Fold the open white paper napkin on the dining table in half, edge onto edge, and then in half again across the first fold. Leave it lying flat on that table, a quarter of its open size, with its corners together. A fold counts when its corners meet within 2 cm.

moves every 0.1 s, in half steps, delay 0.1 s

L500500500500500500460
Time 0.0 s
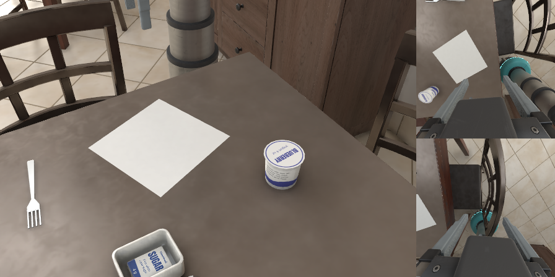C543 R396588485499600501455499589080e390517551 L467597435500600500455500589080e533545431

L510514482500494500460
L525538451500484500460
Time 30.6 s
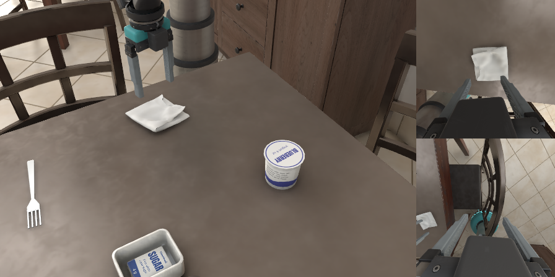C543 R396588485499600501455499589080e390517551 L471635432500600500428500431068e535572452

hold
L517506470500490500500
L534512441500482500500e514486494
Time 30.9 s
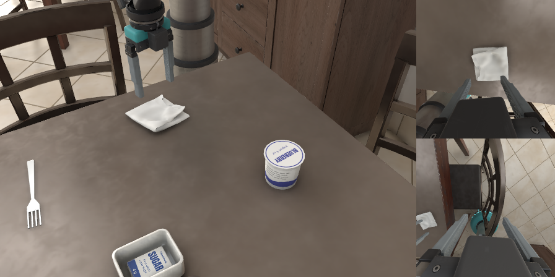C543 R396588485499600501455499589080e390517551 L472636432500600500428500430068e536572452

L539522439500482500500
L531530451500484500500
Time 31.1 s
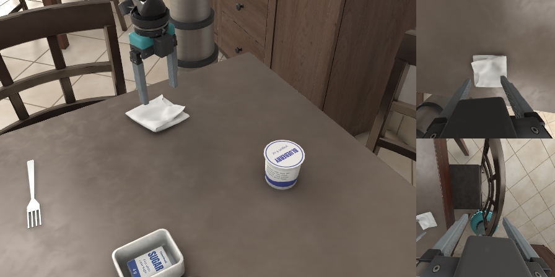C543 R396588485499600501455499589080e390518551 L476637424500600500434500425068e537570452

L516538474
L503544490
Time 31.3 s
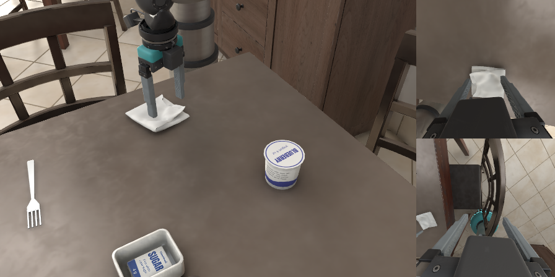C543 R396588485499600501455499589080e390517551 L479641420500600501438501422068e537571452

L501540498498500499500
L500532500
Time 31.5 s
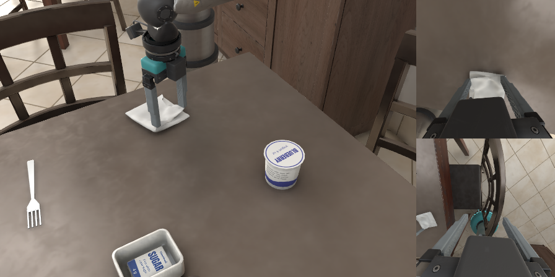C543 R396588485499600501455499589080e390517551 L479646419500600501438501422068e536572453

L500516500
L500504500
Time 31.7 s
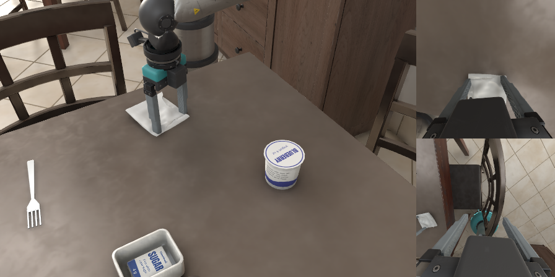C543 R396587485499600500455499589080e390517551 L479648419500600500438500422069e535573453

L500488500
L501470502
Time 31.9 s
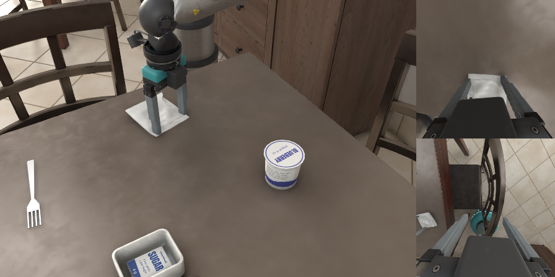C543 R396588485499600500455499589080e390518551 L479648419500600500438500422068e535573453

L501450502
L500444500
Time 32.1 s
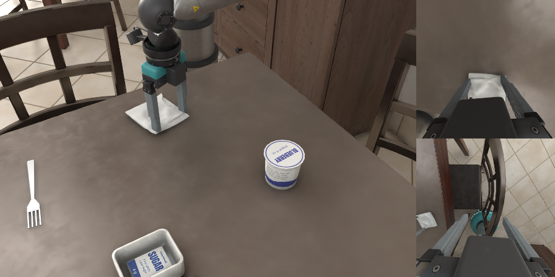C543 R396588485499600501455499589080e390518551 L479644419500600500438500421068e537571453

L500464500
hold
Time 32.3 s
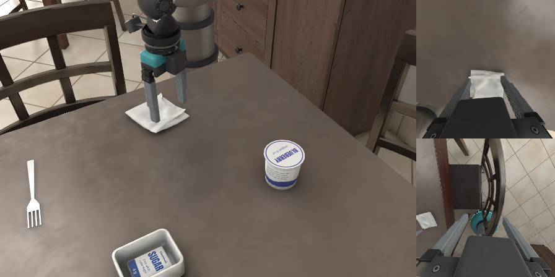C543 R396588485499600501455499589080e390517551 L479638419500600500438500422068e538570452

hold
L500500500
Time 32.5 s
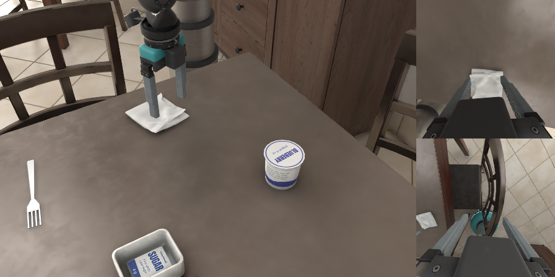C543 R396588485499600501455499589080e390518551 L479637419500600500438500421068e538570452

L499494502500500500512
L505472518
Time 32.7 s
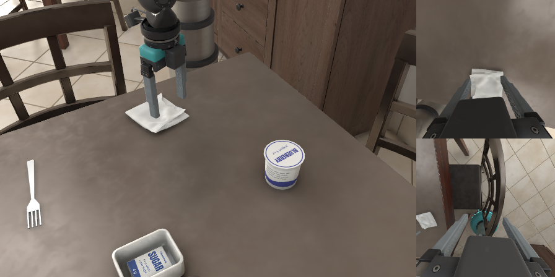C543 R396588485499600501455499589080e390518551 L479637420500600500438500421074e538570452

L511452539e529482509
L518446560
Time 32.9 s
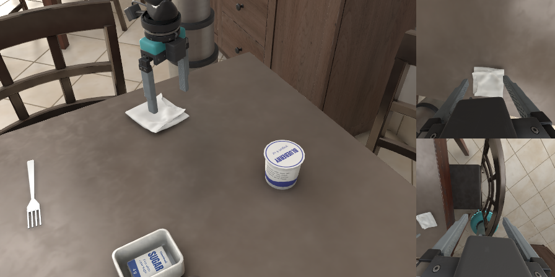C543 R396588485499600501455499589080e390517551 L480632424500600500438500421080e541568453

L521454569
L517470562
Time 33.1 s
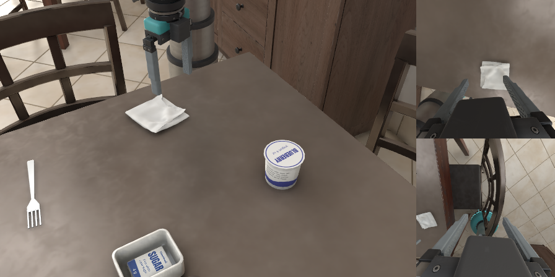C543 R396588485499600501455499589080e390517551 L483626431500600500438500421080e545566456

L511482545
L506492523
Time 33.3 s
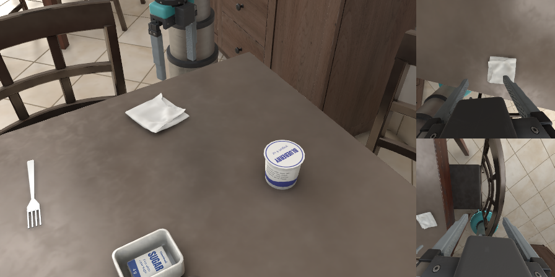C543 R396588485499600501455499589080e390517551 L484624436500600499438500421080e547566459

hold
hold
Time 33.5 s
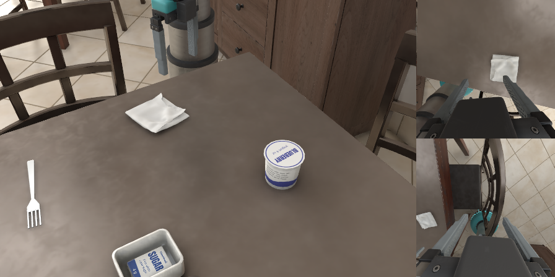C543 R396588485499600501455499589080e390517551 L484624437500600500438500421080e548566459

hold
L498508499500522500480
L497516497500546500500
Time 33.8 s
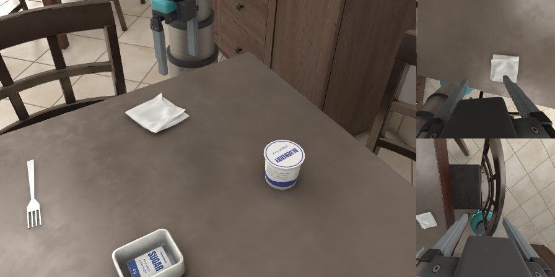C543 R396588485499600501455499589080e390517551 L484624437500600500433500426080e548566458

L495522496500566500500
L493524496500578500500e499464460
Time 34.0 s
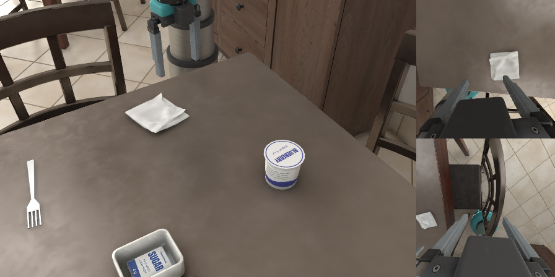C543 R396588485499600501455499589080e390517551 L483627437500600500417500444080e548563455

L493526496500586500500e497462455
L493528496500588500500e492466458
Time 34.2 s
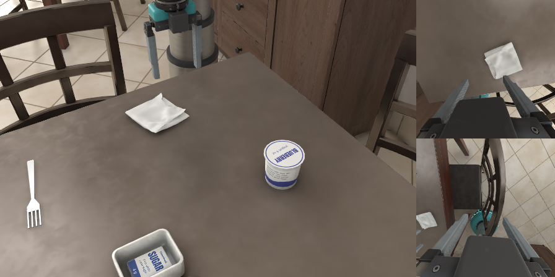C543 R396588485499600501455499589080e390518551 L483630436500600500404500474075e548559450

L493528496500586500500e487468461
L493526494500584500500
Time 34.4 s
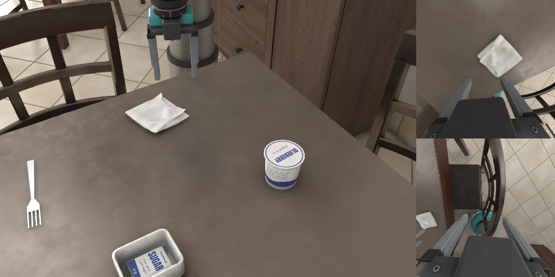C543 R396587485499600501455499589080e390517551 L482633436501600500400501506060e546555446

L493524494500580500500
L493522496500572500500
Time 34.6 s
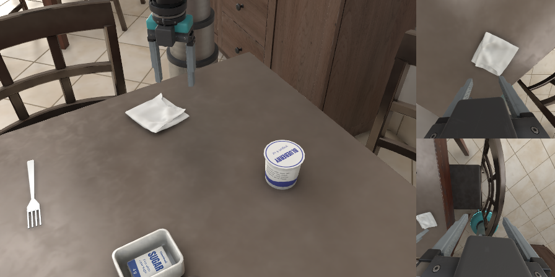C543 R396588485499600501455499589080e390517551 L481636435501600500407501536060e544552442

L495518496499560502500
L497514497499546502500
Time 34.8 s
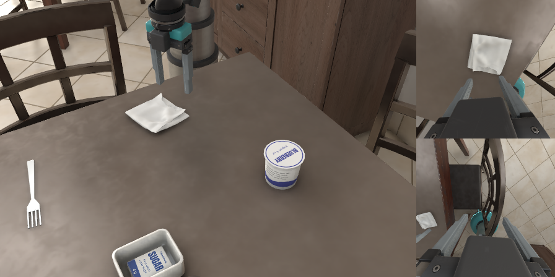C543 R396588485499600501455499589080e390517551 L481638434500600500418500557060e542550439

L498508499500526500500
L498502499
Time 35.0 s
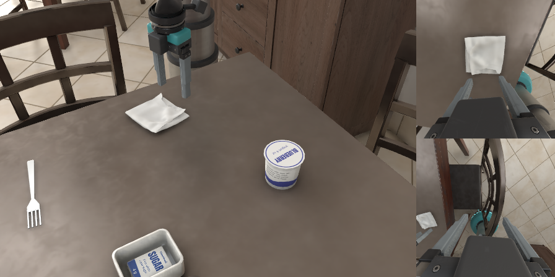C543 R396588485499600501455499589080e390517551 L481639434500600500425500566060e541550438

hold
hold
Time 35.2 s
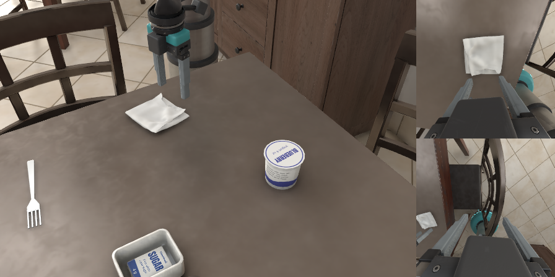C543 R396588485499600501455499589080e390517551 L481639434500600500425500566060e541550438

L499522498
L499542498
